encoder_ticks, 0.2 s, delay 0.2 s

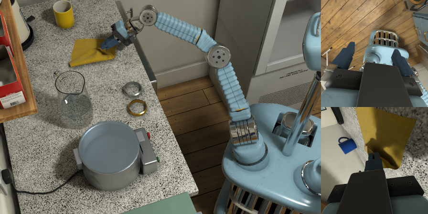R joints -25 -28 -79 52 -12 59 64, 95 -832 945, 55 -63 -55, -26 50 -83, 2. L joints -23 12 2 61 -20 114 18, 424 202 950, 0 0 -100, 0 -100 0, 94. Torso joints 249. Camera 1184 -88 2334, -53 -24 -81, -43 91 1
1761,1732,1148,2639,1916,2719,2779,2,1787,2186,2073,2741,1816,3351,2251,94,249

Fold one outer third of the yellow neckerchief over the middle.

1889,1774,1175,2714,1996,2712,2990,4,1787,2186,2074,2741,1816,3351,2251,94,249
